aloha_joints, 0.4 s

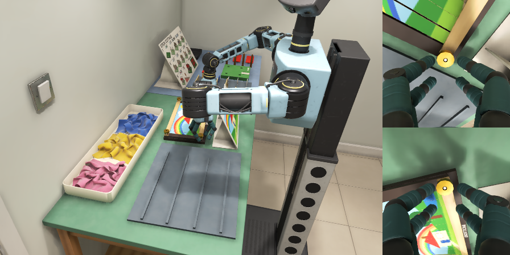R joints 72 73 -93 112 -99 70 48, 413 -304 52, 1 8 -100, -99 14 0, 30, tips 19 -24 131, 19 23 131, -19 23 131, -19 -23 131. L joints 86 15 -108 101 -95 76 -59, 370 8 51, -5 7 -100, -84 -55 0, 31, tips 18 23 131, 19 -24 131, -19 -24 131, -19 23 131. Torso joints 708. Base. Camera 181 1044 798, 19 -81 -56, -97 -24 2
[1.504, 0.262, -1.890, 1.767, -1.661, 1.322, -1.034, 0.27, 0.018, 0.023, 0.131, 0.019, -0.024, 0.131, -0.019, -0.024, 0.131, -0.019, 0.023, 0.131, 1.260, 1.277, -1.616, 1.958, -1.734, 1.229, 0.834, 0.27, 0.019, -0.024, 0.131, 0.019, 0.023, 0.131, -0.019, 0.023, 0.131, -0.019, -0.023, 0.131, 0.708, 0.000, 0.000, 0.000]

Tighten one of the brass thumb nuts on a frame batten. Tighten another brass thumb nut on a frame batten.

[1.465, 0.272, -1.848, 1.767, -1.652, 1.295, -0.062, 0.28, 0.018, 0.023, 0.131, 0.019, -0.024, 0.131, -0.019, -0.023, 0.131, -0.019, 0.023, 0.131, 1.267, 1.272, -1.623, 1.956, -1.705, 1.303, -0.156, 0.27, 0.019, -0.024, 0.131, 0.019, 0.023, 0.131, -0.019, 0.023, 0.131, -0.019, -0.023, 0.131, 0.708, 0.000, 0.000, 0.000]
